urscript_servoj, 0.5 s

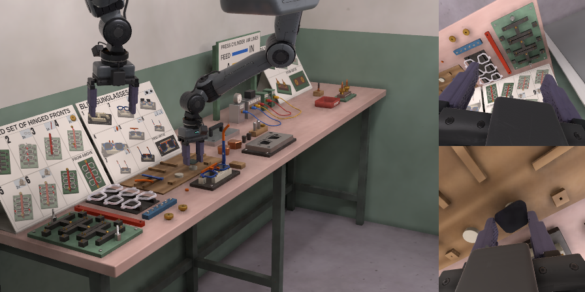R joints 11 16 -30 63 -39 -58 83, 399 -197 37, 1 0 -100, -35 -94 -1, 46. L joints 10 102 -44 141 -51 -21 -84, 249 383 366, 14 -3 -99, 53 84 5, 94. Torso joints 711. Base. Camera -836 1622 776, 50 -81 -30, -85 -52 -1
servoj([0.1932, 0.2839, -0.5234, 1.0938, -0.6817, -1.0103, 1.4508]) # right
rq_move(129) # right
servoj([0.1704, 1.7722, -0.7649, 2.4630, -0.8919, -0.3706, -1.4724]) # left
rq_move(0) # left
set_torso([0.711])
set_base([0.000, 0.000, 0.0000])

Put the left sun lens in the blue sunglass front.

servoj([0.0480, 0.2993, -0.4950, 1.3695, -0.7710, -1.1513, 1.5851]) # right
rq_move(135) # right
servoj([0.1694, 1.7687, -0.7648, 2.4611, -0.8927, -0.3731, -1.4733]) # left
set_base([0.000, 0.000, 0.0002])
